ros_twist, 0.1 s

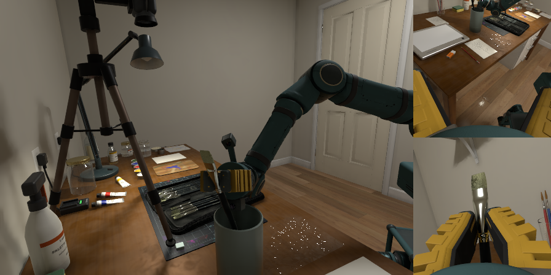R 522 -698 242, 92 -8 38, -4 -99 -12, 9. L 521 83 328, -12 -95 -30, -99 12 2, 87. Camera 825 -604 383, -92 -33 -21, -33 94 -6

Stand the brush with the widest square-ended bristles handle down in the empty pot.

right_twist: {linear: {x: -0.003, y: -0.001, z: -0.005}, angular: {x: 0.00, y: 0.00, z: 0.00}}
right_gripper: {position: 0.003}
left_twist: {linear: {x: 0.000, y: 0.000, z: 0.000}, angular: {x: 0.00, y: 0.00, z: 0.00}}
left_gripper: {position: 0.087}
